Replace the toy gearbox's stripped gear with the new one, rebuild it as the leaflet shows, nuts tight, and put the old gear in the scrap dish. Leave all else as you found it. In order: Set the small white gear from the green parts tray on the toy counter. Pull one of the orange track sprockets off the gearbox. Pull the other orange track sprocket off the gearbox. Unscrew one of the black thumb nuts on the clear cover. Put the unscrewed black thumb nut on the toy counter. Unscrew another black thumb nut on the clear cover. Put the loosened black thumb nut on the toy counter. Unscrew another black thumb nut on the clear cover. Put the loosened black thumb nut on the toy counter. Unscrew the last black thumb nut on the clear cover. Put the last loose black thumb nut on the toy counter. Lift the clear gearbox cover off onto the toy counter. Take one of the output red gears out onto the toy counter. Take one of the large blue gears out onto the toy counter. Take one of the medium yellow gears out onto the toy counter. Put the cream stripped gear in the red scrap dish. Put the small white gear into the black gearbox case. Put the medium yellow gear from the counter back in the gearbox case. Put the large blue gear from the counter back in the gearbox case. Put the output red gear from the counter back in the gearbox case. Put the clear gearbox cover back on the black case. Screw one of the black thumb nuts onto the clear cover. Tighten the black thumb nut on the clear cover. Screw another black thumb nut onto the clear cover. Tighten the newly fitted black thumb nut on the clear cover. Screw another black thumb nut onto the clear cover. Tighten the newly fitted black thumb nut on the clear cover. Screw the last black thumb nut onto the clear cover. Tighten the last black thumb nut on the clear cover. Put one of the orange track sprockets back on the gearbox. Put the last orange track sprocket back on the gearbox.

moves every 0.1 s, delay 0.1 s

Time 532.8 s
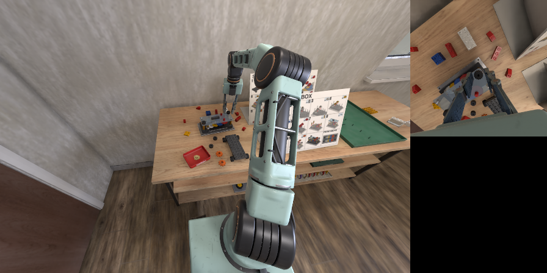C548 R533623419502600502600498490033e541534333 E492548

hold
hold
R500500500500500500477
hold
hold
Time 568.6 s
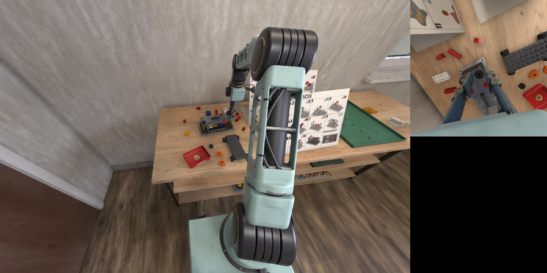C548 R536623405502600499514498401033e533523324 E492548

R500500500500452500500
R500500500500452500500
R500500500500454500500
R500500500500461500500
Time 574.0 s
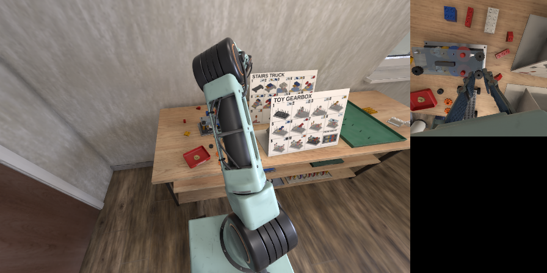C548 R535623407500600502588499547023e503531328 E492548

R500502500500533500500e488508502
R500502500500524500500
R499501500500515500500
R499501500500507500500
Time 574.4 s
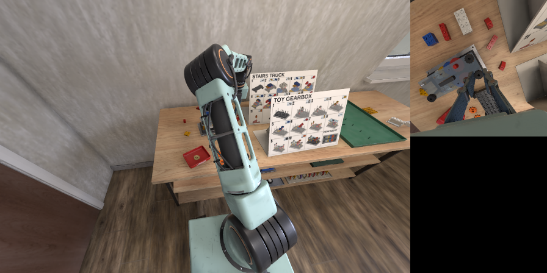C548 R536623407501600502600499498023e499533329 E492548

hold
hold
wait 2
R499501500500500500514
R499501500500500500510
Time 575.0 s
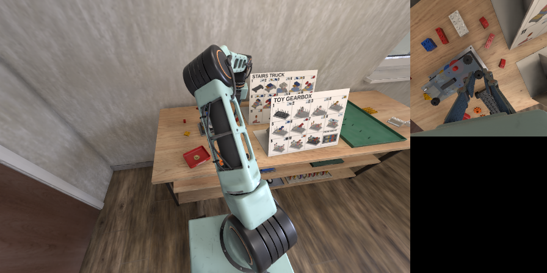C548 R536623407502600502600499492023e498534329 E492548

hold
hold
hold
hold
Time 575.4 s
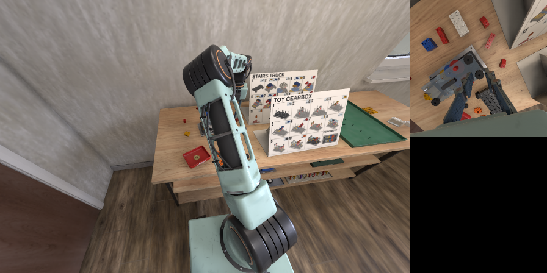C548 R536623407502600502600499492033e498534329 E492548

R501500500500495500500
R501500500500488500500
R500500500500480500500
R499500500500471500500
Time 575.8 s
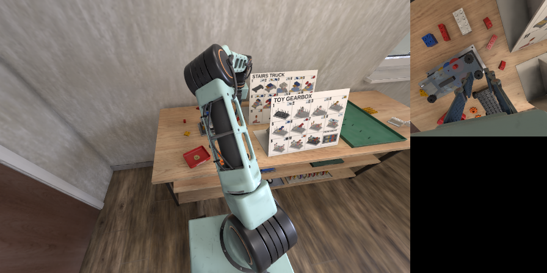C548 R536623407501600502600498504033e499533328 E492548

R500500500500462500500
R500500500500457500500
R499500500500453500500
R500500500500451500500
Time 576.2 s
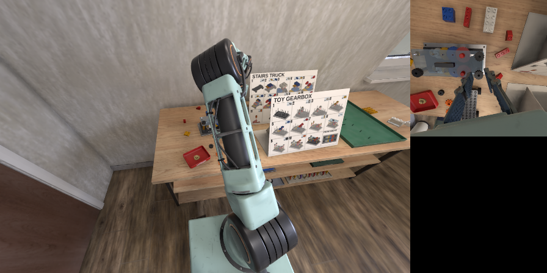C548 R535623407500600502580498560033e503531328 E492548

R500500501500452500500
R500500500500452500500
R500500500500452500500
R500499500500451500500
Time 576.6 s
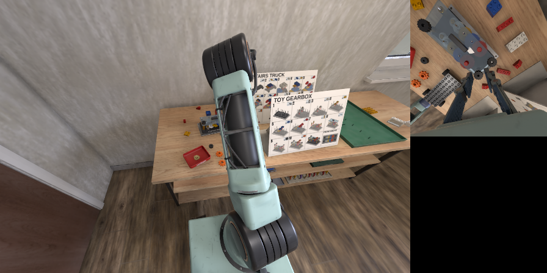C548 R534623407499600502518498598033e509528327 E492548

R500500500500451501500
R500500500500452501500
R501499500500451500500
R500500500500451500500e508498499
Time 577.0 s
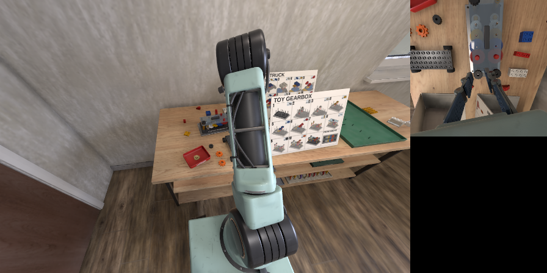C548 R534623406497600500446498584033e514526326 E492548

R500500501500452500500
R500500501500451500500
R500500500500452500500
R500500499500451500500
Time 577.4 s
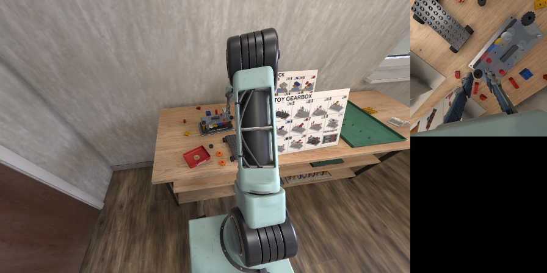C548 R534623405498600499403498525033e519525325 E492548

R500500499500452500500
R500500500500452500500
R500501500500452500500
R500500500500452500500
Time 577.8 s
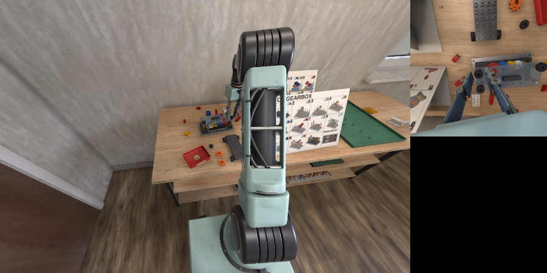C548 R535623405499600498412499453033e524523325 E492548

R500500499500451500500
R500500500500452500500
R500500500499451500500
R500500500499451500500
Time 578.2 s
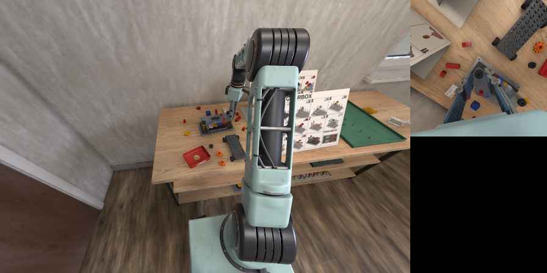C548 R536623405501600498468499405033e529523324 E492548

R500501500500452500500
R500501500500452500500
R499500500500452501500
R499500500500452501500
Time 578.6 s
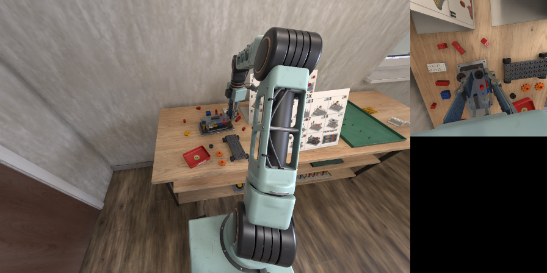C548 R536623406503600499541498409033e534523324 E492548

R500500500500453500500
R500500501500454500500
R500500501500459500500e507501500
R501500500500468500500
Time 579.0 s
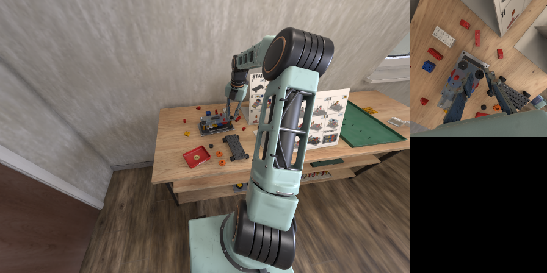C548 R536623407502600501591498458033e540524324 E492548

R500500499500477500500
R500500499500485500500
R500500500500493500500
hold
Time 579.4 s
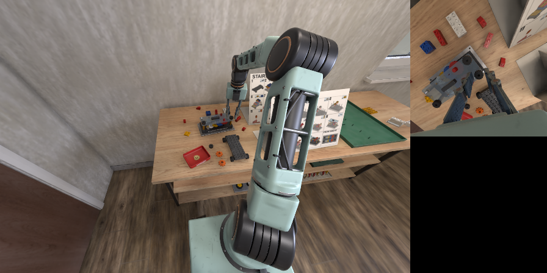C548 R536623407502600501599498488033e542525323 E492548

hold
hold
R500500500500500500477
hold
hold
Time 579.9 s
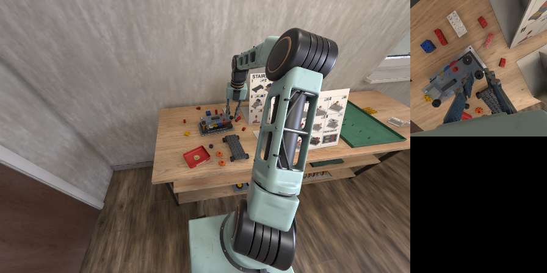C548 R536623407502600501599498489028e542525324 E492548

hold
hold
hold
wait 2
R499500500500505501500
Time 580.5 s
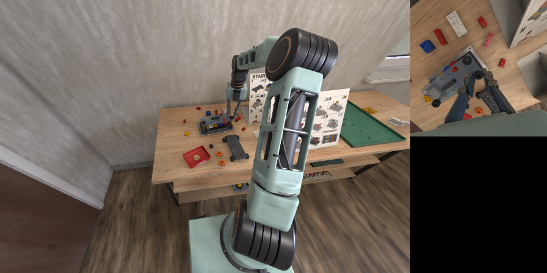C548 R536623407503600501599498489023e542525324 E492548

R499500500500512501500
R499500500500520500500
R499500500500528500500
R499500500500538500500
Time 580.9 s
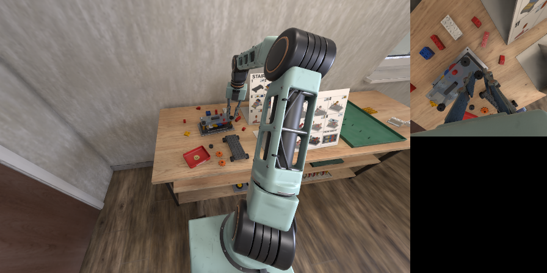C548 R536623407503600501596498472023e541524324 E492548

R499500500501545500500
R499500500501548500500
R498500500500549500500
R498500500500550501500
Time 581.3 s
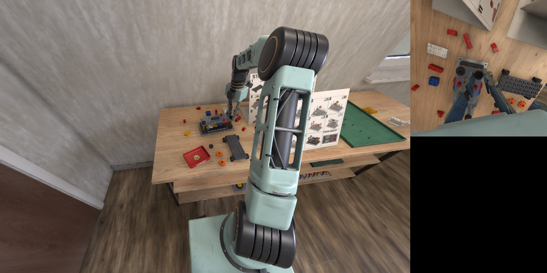C548 R537623406503600500560498420023e536524324 E492548

R498499501500549501500
R498499501500550500500
R498499501500549500500
R498499501500549500500
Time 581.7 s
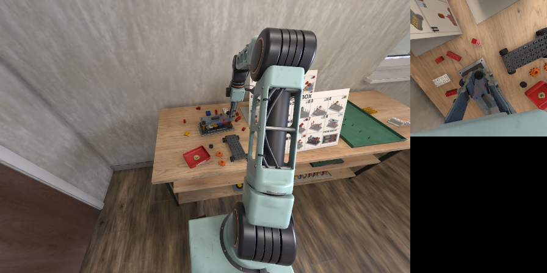C548 R536624405502600498489498401023e531523324 E492548

R498499502501549500500
R498499502501549500500
R498499502501549500500
R498499502501549500500
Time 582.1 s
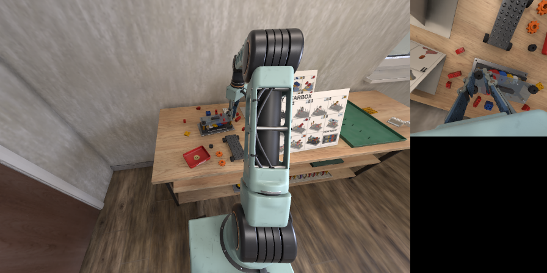C548 R536624404500600497424498434023e527523325 E492548

R498499502501549500500e484502501
R499499502501550500500
R499499502500549500500
R499499502500550500500
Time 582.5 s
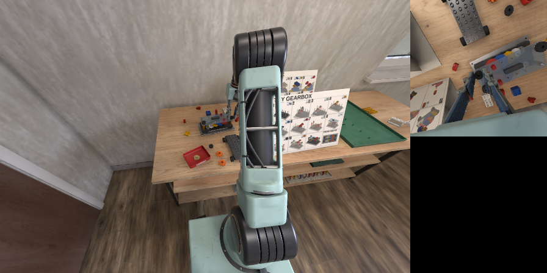C548 R535623404498600498400498503023e521524325 E492548

R499500503501550500500
R499500503501550499500
R500500502501549499500
R500500502501549499500
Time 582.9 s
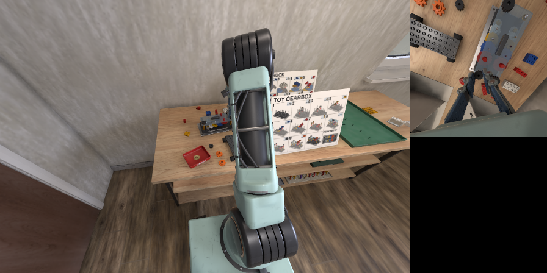C548 R534623405497600499429498570023e516525326 E492548

R500500502500550500500
R500500502500550500500
R500499502500549499500
R501500502500549499500
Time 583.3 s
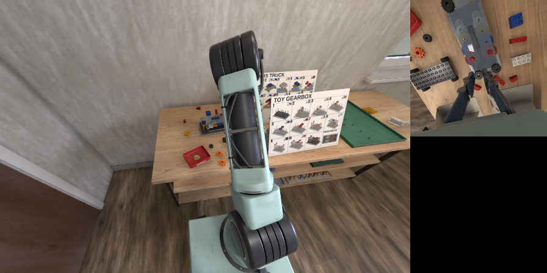C548 R534623406498600501496498600023e511527326 E492548

R501500502500549500500
R501500501500549500500
R500500501500549499500e484508502
R500500501500548499500
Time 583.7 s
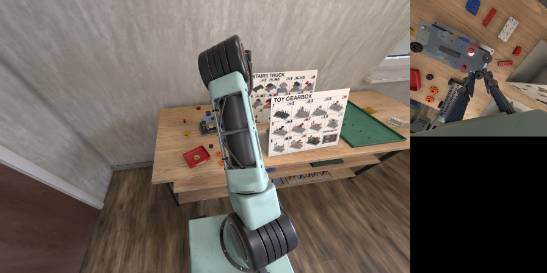C548 R535623407499600502565499576023e506529327 E492548

R500500500500547500500
R500500500500541500500
R500500500500533500500
R500500500500523500500
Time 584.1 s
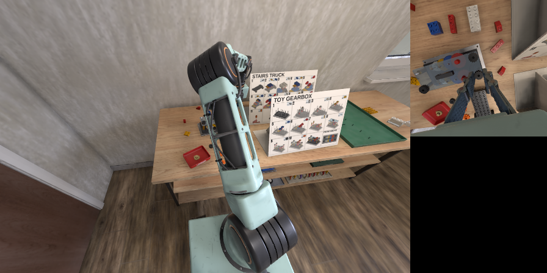C548 R536623407501600502599499517023e501532328 E492548

R499500500500514500500
R499500500500507500500
hold
hold
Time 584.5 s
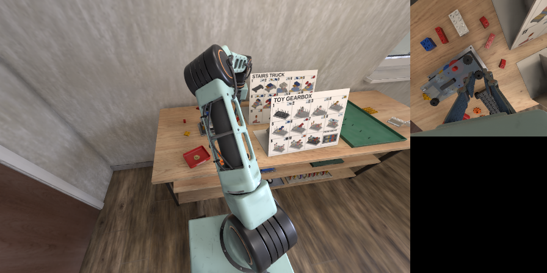C548 R536623407502600501600499492023e499534329 E492548

hold
hold
R499500500500499500514
R499500500500499500510
hold
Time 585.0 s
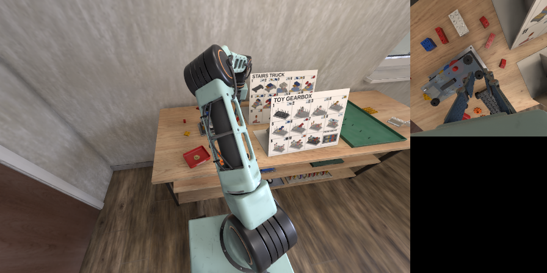C548 R536623407501600502600499492033e499534329 E492548

hold
hold
hold
R500500500500495500500
R500500500500489500500
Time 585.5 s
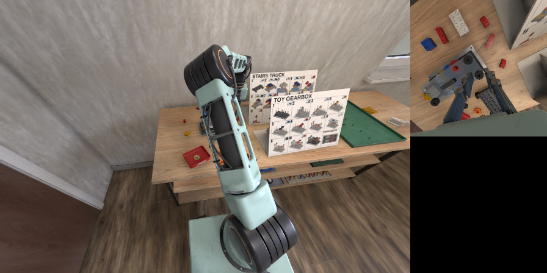C548 R536623407502600501600499492033e499533329 E492548

R501500500500480500500
R501500500500471500500
R500500500500463500500
R500500500500456500500
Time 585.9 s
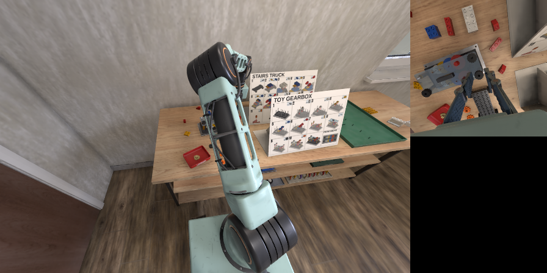C548 R536624407501600502598499522033e501532328 E492548

R500499500500453500500e509494498
R501500500500452500500
R500500500501452500500
R500500500500452500500
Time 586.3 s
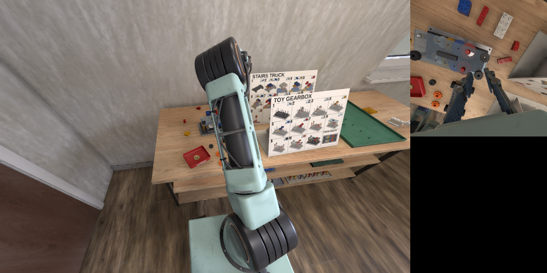C548 R535624407500600502560498580033e506529327 E492548

R500500500500451500500
R499500500500451500500
R500499499500452500500
R500500500500451500500
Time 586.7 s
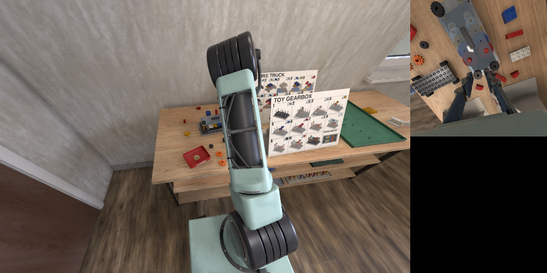C548 R534624406498600502490498599033e511527326 E492548

R500500500500451500500
R500500500500452500500
R500500500499452500500
R500500500499452500500
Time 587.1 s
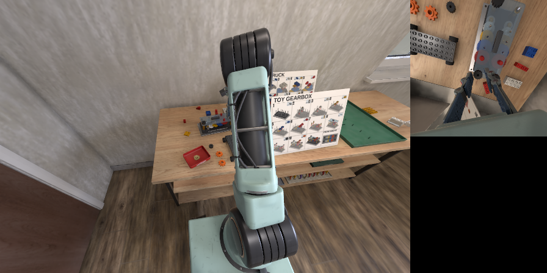C548 R534624405498600500425498566033e517525325 E492548

R500500500500451501500
R500499500500451501500e509498498
R500499500500452500500
R499500500500451500500
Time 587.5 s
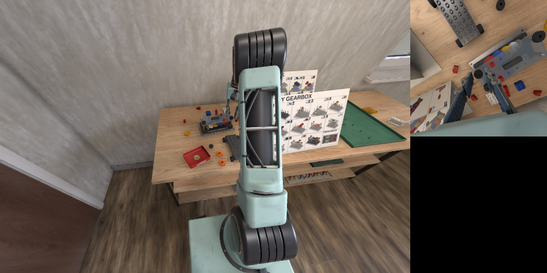C548 R535623405498600498400498498033e522524325 E492548

R500500500500452500500
R500500500500452500500
R499500500500451500500
R500499500500451500500
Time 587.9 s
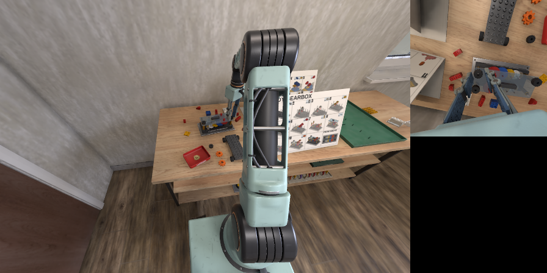C548 R535623405500600497428498431033e526523324 E492548

R500499500500451500500
R500500500500451500500
R500500500500452500500
R500500500500451500500
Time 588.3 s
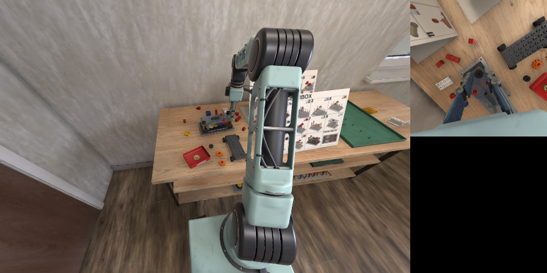C548 R536623405502600498495498400033e531523324 E492548

R500500500500451500500
R501501500500451500500
R501500500500453500500
R500500500500454500500
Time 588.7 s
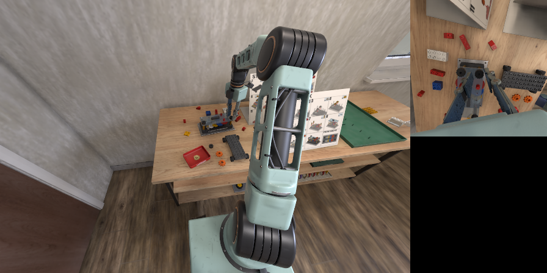C548 R536623406503600500565498424033e537524324 E492548

R500500500500459500500
R500501500500467501500
R499501500500477501500
R500500500500486500500
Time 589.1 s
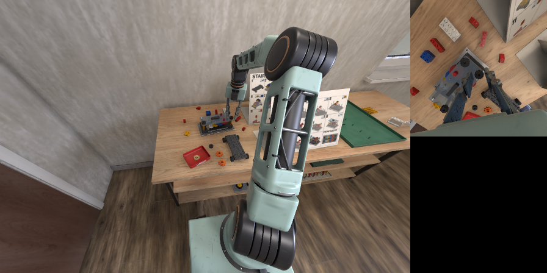C548 R536623407502600501597498475033e542524323 E492548

R500500500500494500500
R501500500500498500500
hold
hold
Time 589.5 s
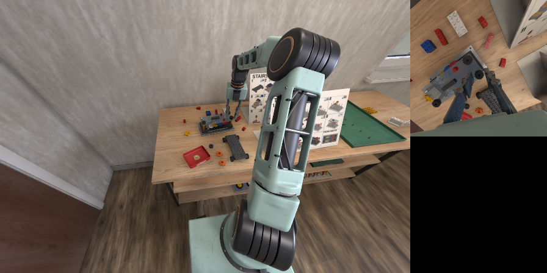C548 R536623407502600502599498489033e543525323 E492548

R500500500500500500477
hold
hold
hold
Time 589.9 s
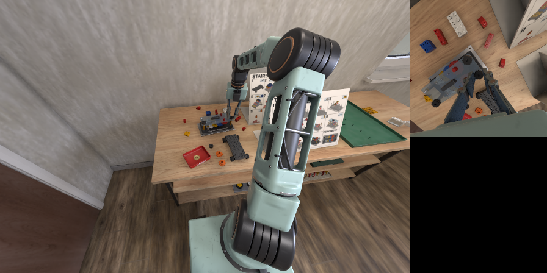C548 R536623407502600502599498489024e543525323 E492548

hold
hold
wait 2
R499499500500506500500
R499499500500512500500
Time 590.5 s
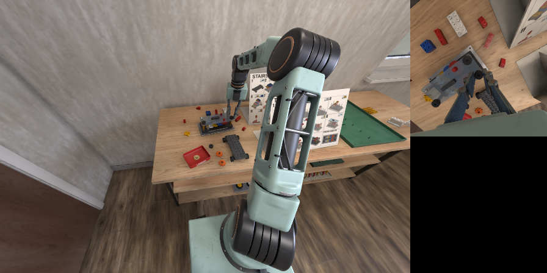C548 R536623407502600502599498489023e543525323 E492548

R499499500500520500500
R499499500500529500500
R499499500500538500500
R499499500500545500500e485498501
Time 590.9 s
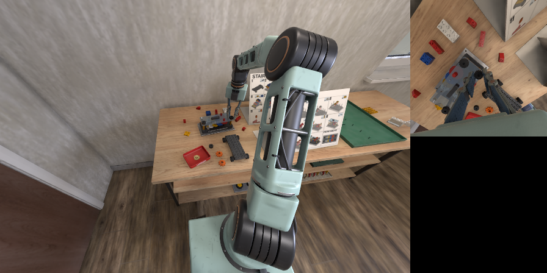C548 R536623406502600501592498460023e541524323 E492548

R498499500500548500500
R498499500500549500500
R498499501500548500500
R498499501500549500500
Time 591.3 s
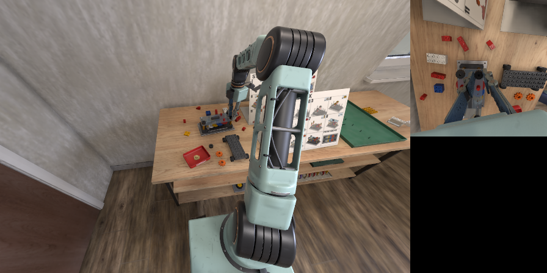C548 R537623405502600499544498410023e535523324 E492548

R498499501500549500500
R498499501500550500500
R498499501500550500500
R498500502500548500500
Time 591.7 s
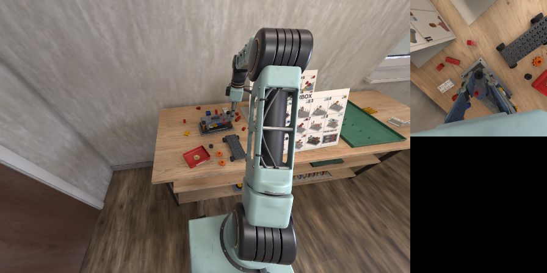C548 R536623405501600498470498404023e530523324 E492548

R498500502500549500500
R498499502501550500500
R498499502501550500500
R499499502501549500500
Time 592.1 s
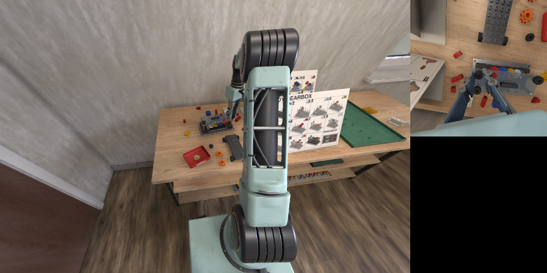C548 R535623404500600497414498450023e525524325 E492548

R499500502501549500500
R499500502501549500500
R499500502501550500500
R500500502501550500500e484503502
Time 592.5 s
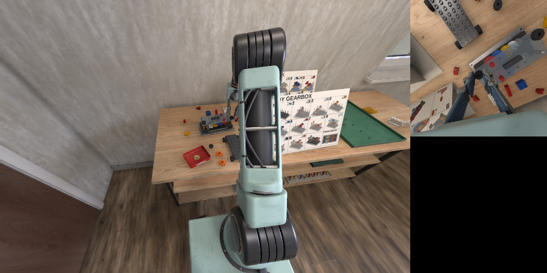C548 R534623404498600498402498521023e521524325 E492548

R500500502500549499500
R500500502500549499500
R500500502500550499500
R500500502500549499500
